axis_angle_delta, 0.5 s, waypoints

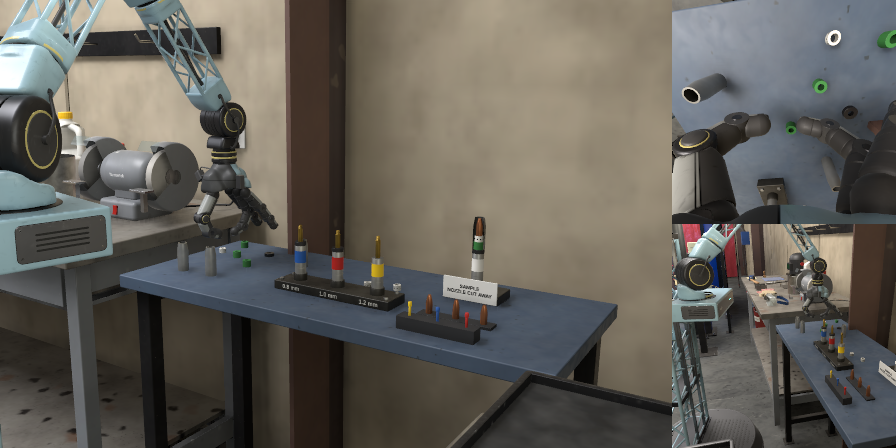R 633 224 70, 0 -1 -100, 100 5 0, 30, tips 0 -28 158, 30 125 157, 0 25 160, -30 125 157. Camera -339 -1161 449, 68 70 -20, 72 -69 0

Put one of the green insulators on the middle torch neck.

position: 5.1 3.0 -2.5; rotation: 0.10 -0.07 0.99 3.7; gripper: 3.0; thumb: 0.0 0.0 0.0; index: 0.0 0.0 0.0; middle: 0.0 0.0 0.0; ring: 0.0 0.0 0.0
